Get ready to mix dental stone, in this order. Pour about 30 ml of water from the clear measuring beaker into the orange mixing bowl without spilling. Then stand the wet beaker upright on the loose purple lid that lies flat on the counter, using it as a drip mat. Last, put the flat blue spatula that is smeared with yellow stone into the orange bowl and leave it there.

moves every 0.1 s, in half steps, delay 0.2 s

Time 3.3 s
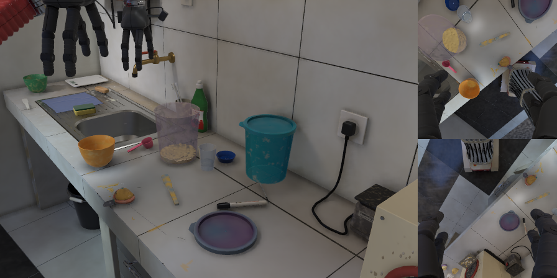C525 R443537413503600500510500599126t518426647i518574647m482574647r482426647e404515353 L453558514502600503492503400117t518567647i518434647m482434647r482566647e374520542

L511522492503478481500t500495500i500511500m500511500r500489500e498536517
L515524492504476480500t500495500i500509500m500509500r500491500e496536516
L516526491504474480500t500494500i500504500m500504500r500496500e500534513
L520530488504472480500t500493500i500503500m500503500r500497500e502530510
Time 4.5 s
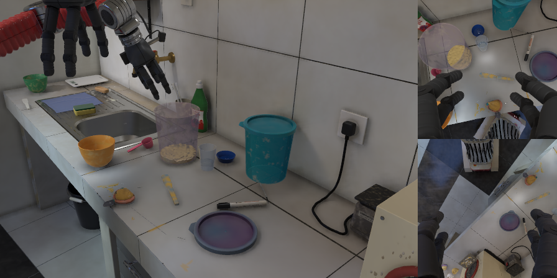C525 R443537413503600500510500599126t518426647i518574647m482574647r482426647e404515353 L465578509535591524545506411079t518549647i518454647m482454647r482546647e376537547

L523548492512476481500
L524550492512476481500
L524548492512478481500
L526550493511478483500
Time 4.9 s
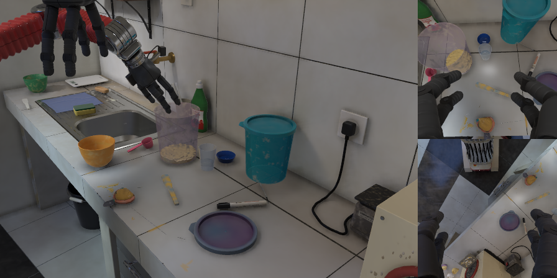C525 R443537413503600500510500599126t518426647i518574647m482574647r482426647e404515353 L470588508541583538562505422079t518548647i518453647m482453647r482547647e383538544

L523550494511478483500e550522470
L523554494510480485500
L521554495512480486500
L522554496514480487500
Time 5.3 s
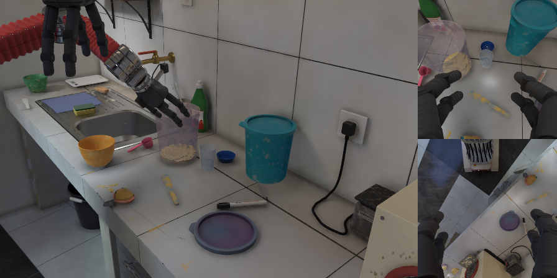C525 R443537413503600500510500599126t518426647i518574647m482574647r482426647e404515353 L476598507543574551574503433079t518548647i518453647m482453647r482547647e392540539

L523556494514482487500
L525556495514482487500
L522558500513482489500
L520560504515482490500
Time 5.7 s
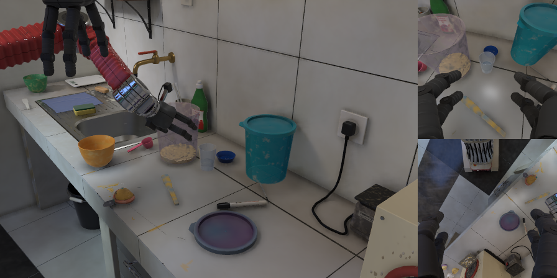C525 R443537412503600500510500599126t518426647i518574647m482574647r482426647e404515353 L481610506542565563583501444079t518548647i518453647m482453647r482547647e403545530

L521560507516482491500
L522558509515484492500
L522556509513486493500e537540443
L519554510513486493500e532542444
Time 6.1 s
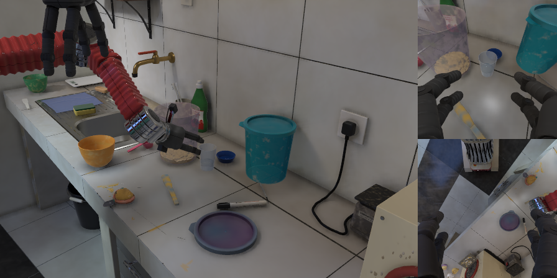C525 R443537413503600500510500599126t518426647i518574647m482574647r482426647e404515353 L486623507537555575590500456079t518548647i518453647m482453647r482547647e413553519

L517548507512488495500
L515542506511490497500
L512534504508492497500
L508526502506494497500
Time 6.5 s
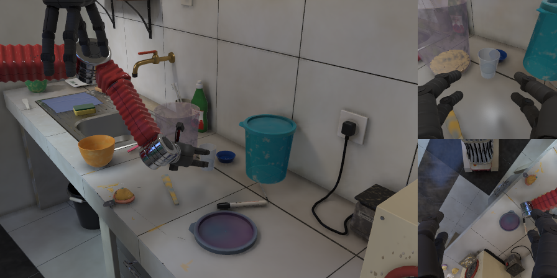C525 R443537412503600500510500599126t518426647i518574647m482574647r482426647e404515353 L491634509530546583594500466079t518548647i518453647m482453647r482547647e420562508

L504518500
L503510504503498499500
L501502503
hold
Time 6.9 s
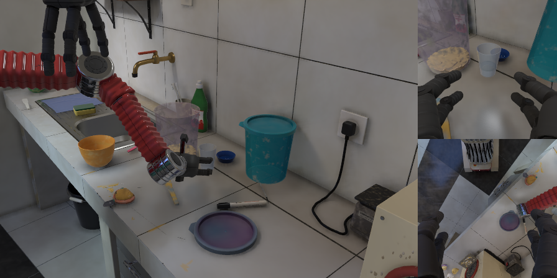C525 R443537412503600500510500599126t518426647i518574647m482574647r482426647e404515353 L493641510527541587595500470079t518548647i518453647m482453647r482547647e422569501

hold
hold
hold
L497496501
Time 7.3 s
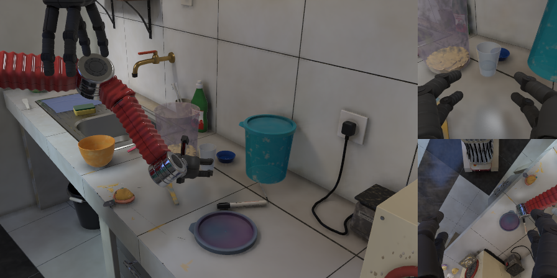C525 R443537413503600500510500599126t518426647i518574647m482574647r482426647e404515353 L494642510527541587596500471079t518548647i518453647m482453647r482547647e422569500

L497494501
hold
hold
hold
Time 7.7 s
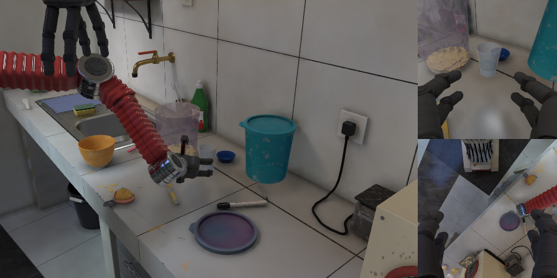C525 R443537413503600500510500599126t518426647i518574647m482574647r482426647e404515353 L493642510527541587596500471079t518548647i518453647m482453647r482547647e422569501

L498498504
L500502509
L502506517
L506510523
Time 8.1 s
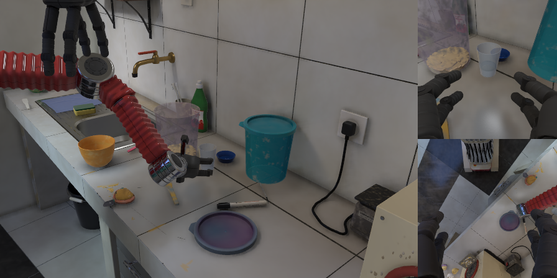C525 R443537413503600500510500599126t518426647i518574647m482574647r482426647e404515353 L493641510527541587596500471079t518548647i518453647m482453647r482547647e422569501

L509510530
L510510532
L509510534
L511512535
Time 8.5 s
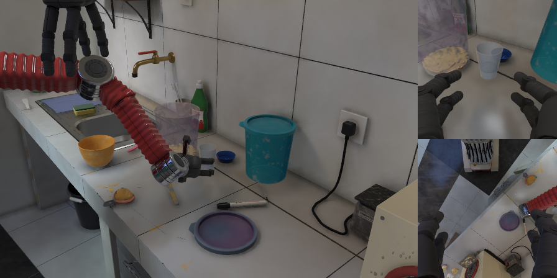C525 R443537413503600500510500599126t518426647i518574647m482574647r482426647e404515353 L495644515526541587596501471079t518548647i518453647m482453647r482547647e422571502

L511510535
L511508535
L510506537
L511506535
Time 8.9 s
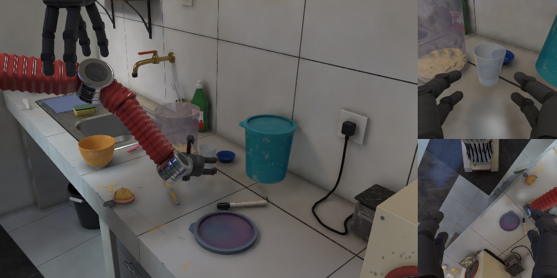C525 R443537413503600500510500599126t518426647i518574647m482574647r482426647e404515353 L497647522526541587596501471079t518548647i518453647m482453647r482547647e421573502

L513508536
L514508534
L511506531
L507504529
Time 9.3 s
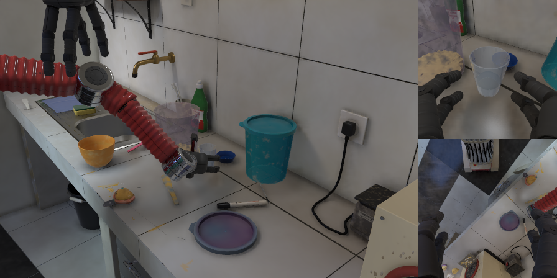C525 R443537413503600500510500599126t518426647i518574647m482574647r482426647e404515353 L500649529526541587596501471079t518548647i518453647m482453647r482547647e420576502

L503502520
L502498513
hold
L499496502
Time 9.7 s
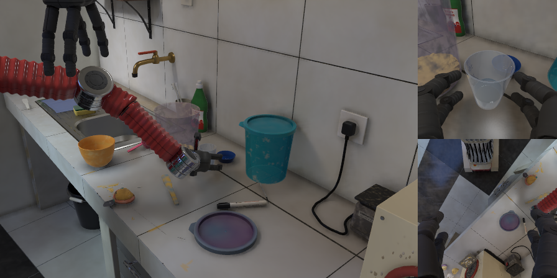C525 R443537413503600500510500599126t518426647i518574647m482574647r482426647e404515353 L502650535526541587596500471079t518548647i518453647m482453647r482547647e420578502

hold
hold
L499496502t500497500i500503500m500503500r500497500
L498496504t500495500i500504500m500504500r500496500
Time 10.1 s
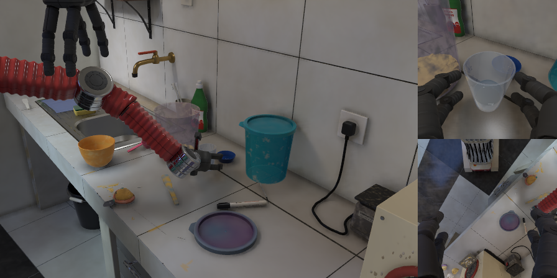C525 R443537413503600500510500599126t518426647i518574647m482574647r482426647e404515353 L502650536527541587596500471079t518548647i518453647m482453647r482547647e420579502

Li500504500m500504500r500496500
Lt500497500i500505500m500505500r500495500
Lt500496500i500504500m500504500r500496500
Lt500496500i500505500m500505500r500495500
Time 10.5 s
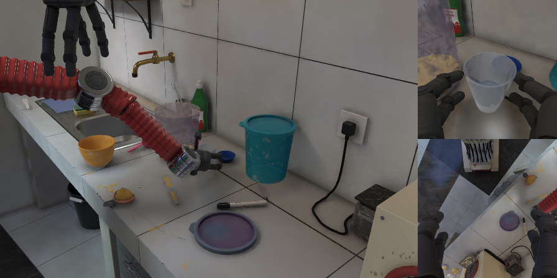C525 R443537413503600500510500599126t518426647i518574647m482574647r482426647e404515353 L502650536527541587596500471072t518544647i518456647m482456647r482544647e419579502

Lt500496500i500505500m500505500r500495500
Lt500495500i500505500m500505500r500495500
Lt500495500i500505500m500505500r500495500
Lt500495500i500505500m500505500r500495500
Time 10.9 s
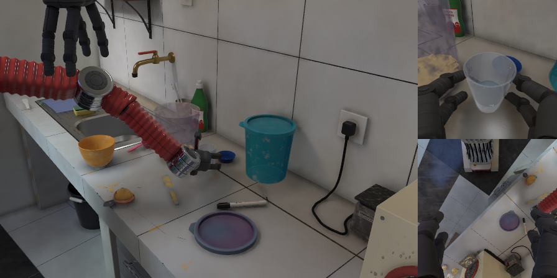C525 R443537413503600500510500599126t518426647i518574647m482574647r482426647e404515353 L502650536527541587596500471062t518539647i518461647m482461647r482539647e419579502

Lt500494500i500505500m500505500r500495500
Lt500494500i500505500m500505500r500495500
Lt500500499i500501500m500506500r500494500
Lm500501499r500494499
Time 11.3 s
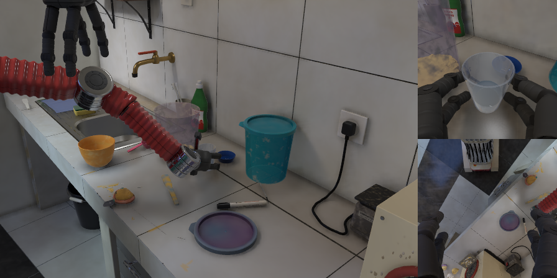C525 R443537413503600500510500599126t518426647i518574647m482574647r482426647e404515353 L502650536527541587596500471052t518534647i518466647m482467647r482533647e419579502

Lt500493498i500509498m500508498r500493498
Lt500486497i500516496m500515496r500485496
Lt500483497i500523494m500523494r500478494
L498492499r500479494
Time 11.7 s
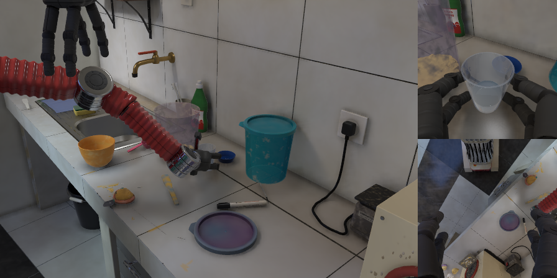C525 R443537413503600500510500599126t518426647i518574647m482574647r482426647e404515353 L502650536527541587596500471051t518533646i518466647m482468647r482531647e419579502

L498484499m500522494
L499476497
L498470495
L497466494
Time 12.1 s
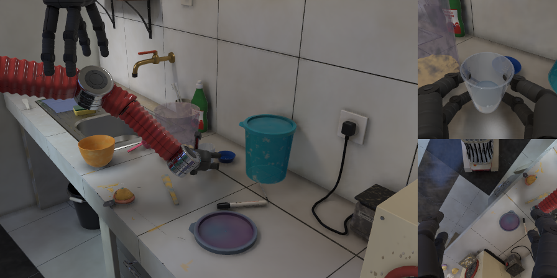C525 R443537413503600500510500599126t518426647i518574647m482574647r482426647e404515353 L502650536527541587596500471047t518531647i518467647m482469646r482529646e420578503

L496466491
L493466487
L490470485
L489470483500498500500
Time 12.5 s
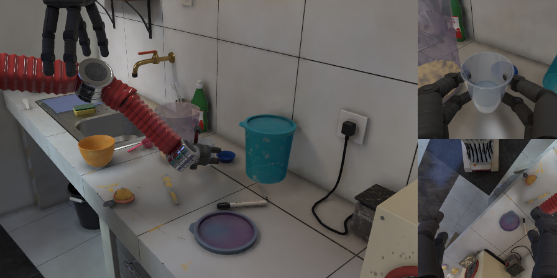C525 R443537413503600500510500599126t518426647i518574647m482574647r482426647e404515353 L502644535527541587596500471047t518531647i518467647m482469646r482529646e419573506

L486470479500496500500
L484470475
L480472474500496500500
L478474473500494500500
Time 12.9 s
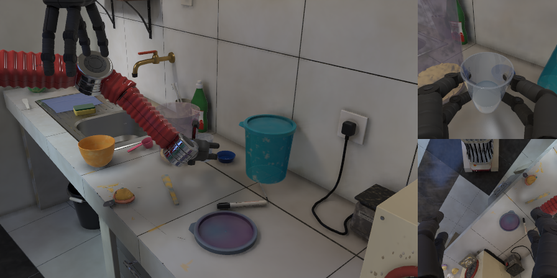C525 R443537413503600500510500599126t518426647i518574647m482574647r482426647e404515353 L500638531526541588596500472047t518531647i518467647m482469646r482529646e419568508

L476478472
L476482469500496500500
L476486472500496500500
L480490478502496501500
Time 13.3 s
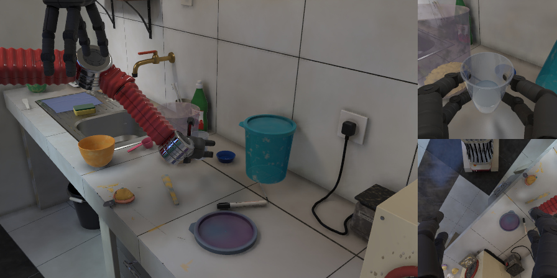C525 R443537413503600500510500599126t518426647i518574647m482574647r482426647e404515353 L496633525523541588597500474047t518531647i518467647m482469646r482529646e419565509

L487492486502496501500
L492494494
hold
hold
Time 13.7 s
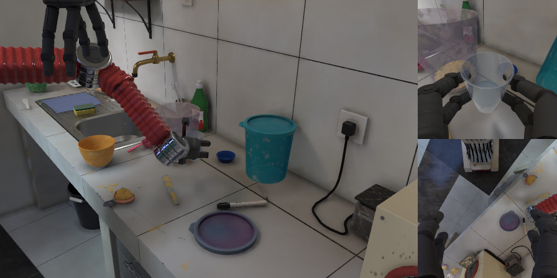C525 R443537413503600500510500599126t518426647i518574647m482574647r482426647e404515353 L492632521521540589597501477047t518531647i518467647m482469646r482529646e419564509

hold
L496496498
L493496496500498500500e502494496
L487494495
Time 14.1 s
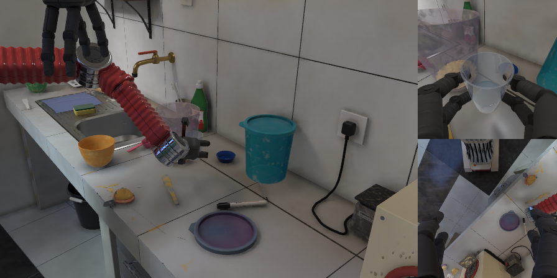C525 R443537413503600500510500599126t518426647i518574647m482574647r482426647e404515353 L492632521520540589597501477047t518531647i518467647m482469646r482529646e419564509

L483490493500496500500
L476488490498494499500
L473484488498492499500
L469484486500492500500
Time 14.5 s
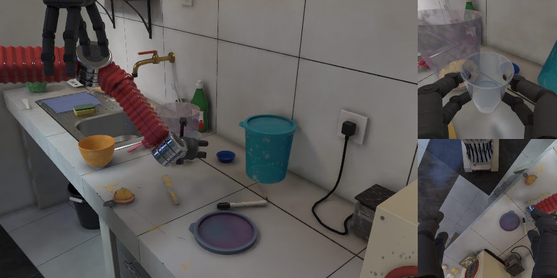C525 R443537412503600500510500599126t518426647i518574647m482574647r482426647e404515354 L490631520519540589598501479047t518531647i518467647m482469646r482529646e419562509

L466482487500490500500
L463480485498488499500
L458478485497488501500
L455478483497488501500
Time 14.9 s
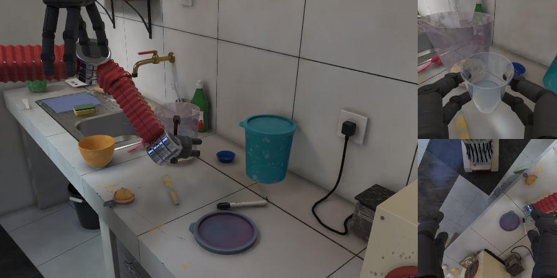C525 R443537413503600500510500599126t518426647i518574647m482574647r482426647e404515354 L484628517514541590599501484047t518531647i518467647m482469646r482529646e419561510

L455478483497486501500
L452480484496486500500
L448482486496486500500
L447484490496486500500
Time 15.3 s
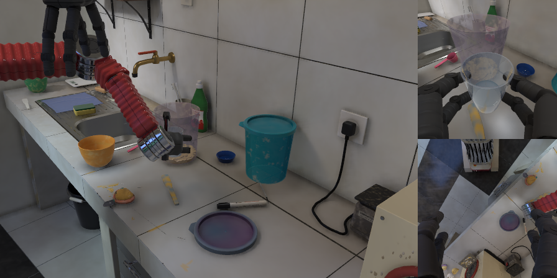C525 R443537413503600500510500599126t518426647i518574647m482574647r482426647e404515354 L476625514507543590600500492047t518531647i518467647m482469646r482529646e418559512

L446486492496486500500
L447488497495484502500e488492519
L449492502495484502500e490482515
L451496508493484501500e490482515
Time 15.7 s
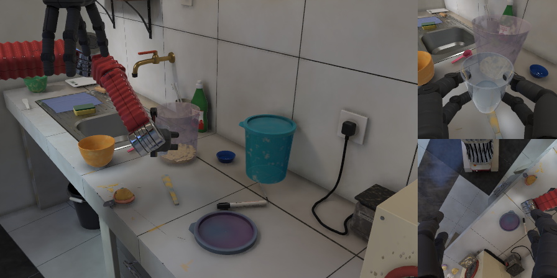C525 R443537413503600500510500599126t518426647i518574647m482574647r482426647e404515354 L465622512498546589600500502047t518531647i518467647m482469646r482529646e415557517

L448498509494486499500e483482523
L445496510492484498500e482488525
L447494510491484500500e479490527
L447494510489482499500t500485495e473492533
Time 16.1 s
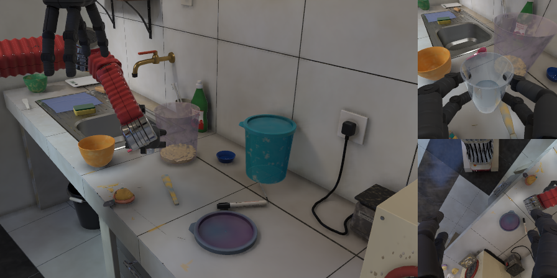C525 R443537412503600500510500599126t518426647i518574647m482574647r482426647e404515353 L455621513489550586599501512047t518531647i518467647m482469646r482529646e412554520

L450492510488482496500e471492534
L446498512488482496500e466500539
L446498512486482497500e463498539
L448500513484482496500e458504541
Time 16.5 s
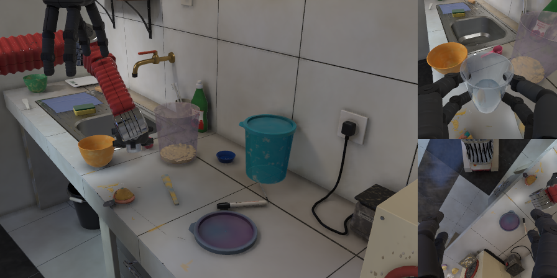C525 R443537413503600500510500599126t518426647i518574647m482574647r482426647e404515354 L444621516480557580597500524047t519530646i518467647m482469646r482529646e407552527

L451498512485484494500e455502542
L451498515485484494500
L453498516485484494500
L455496517482486495500
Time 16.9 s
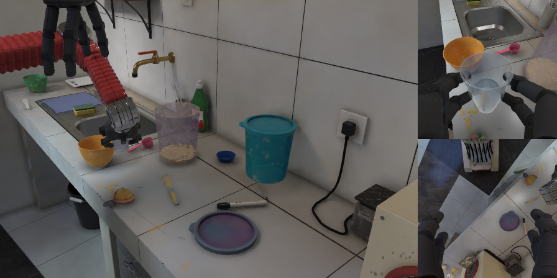C525 R443537413503600500510500599126t518426647i518574647m482574647r482426647e404515353 L434621519473565571594500535047t519530646i518467647m482469646r482529646e398552536

L458494516482488495500
L462492516483490493500
L465494515484490492500
L468496517482492491500
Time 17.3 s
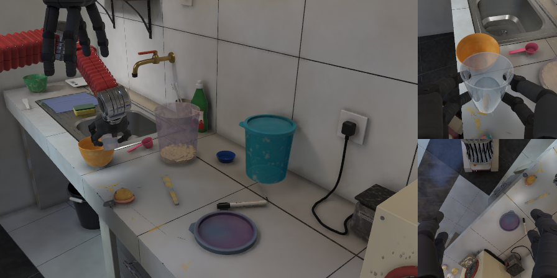C525 R443537413503600500510500599126t518426647i518574647m482574647r482426647e404515353 L424621522470574560590501544047t519530646i518467647m482469646r482529646e387553544

L471496516481494492500
L475498518481496492500
L479500518484498492500
L483502520484500492500
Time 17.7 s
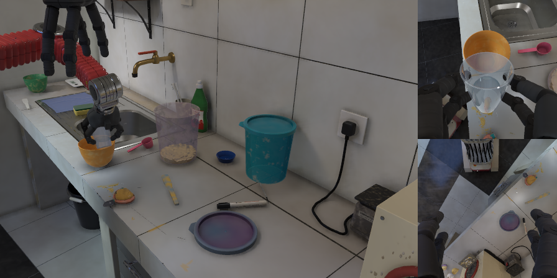C525 R443537413503600500510500599126t518426647i518574647m482574647r482426647e404515353 L418621526471583548587502549047t519530646i518467647m482469646r482529646e373555551

L483504520482500491500
L483506523482500491500
L488506523485500490500
L491506520487500491500
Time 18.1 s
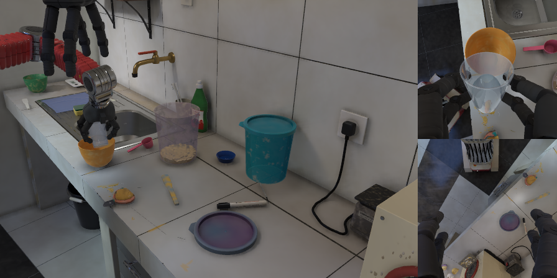C525 R443537413503600500510500599126t518426647i518574647m482574647r482426647e404515353 L414622530476590537587503549047t519530646i518467647m482469646r482529646e360558555

L493506517486500493500
L495504513489500494500
L496502512493500496500
L499500506495500497500
